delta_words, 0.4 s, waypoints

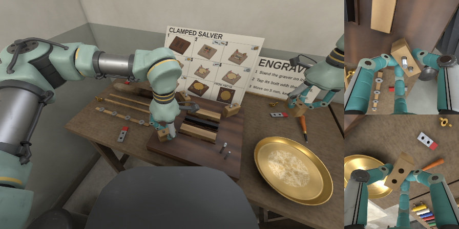R 433 339 342, 0 100 0, 100 0 8, 17, tips 0 -25 147, 7 11 142, -6 11 142. L -22 417 288, 1 100 -5, 41 -5 -91, 20, tips 0 29 147, 7 -10 142, -7 -10 142. Base. Head 0 49. Camera 1289, 0 75 66, 100 0 0

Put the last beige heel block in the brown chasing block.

R right 0 close 15t500521490i498486495m502485495 L down 2 open 27t500508500i517494503m482494503 B500500500
